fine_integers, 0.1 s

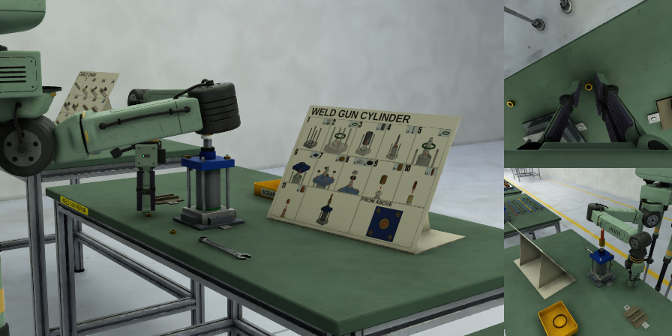R 569 208 31, -6 -6 -100, 43 90 -8, 24. Base. Camera -193 -1353 408, 56 81 -17, 82 -57 0
56918,20770,3108,-6787,-30213,1143,2437,0,0,0

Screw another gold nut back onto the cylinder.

56919,20770,1908,-6695,-30226,1180,2436,14,6,0
